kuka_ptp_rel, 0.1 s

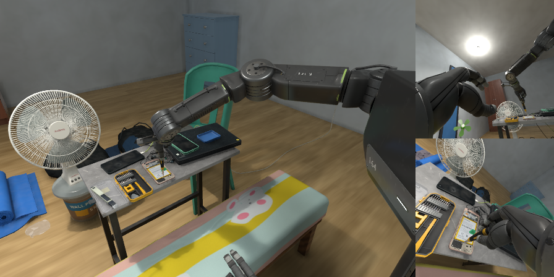R joints 90 25 -117 57 64 -74 105, 671 -297 104, 0 -5 -100, 47 -88 5, 6, tips 13 30 104, 20 48 105, 4 49 105, -8 36 46, -19 35 42. L joints -8 42 -38 109 26 38 25, 399 83 110, 53 -82 -19, -42 -7 -90, 41, tips 12 -13 105, 20 -66 106, 5 -66 105, -8 -34 55, -18 -33 50. Torso joints 553. Camera 416 414 602, 11 -86 -50, -99 -12 0

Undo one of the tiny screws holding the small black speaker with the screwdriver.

R: PTP_REL {A1 -0.11, A2 -0.08, A3 0.02, A4 -0.18, A5 -0.02, A6 0.07, A7 -0.04}
R: GRIP(0.0)
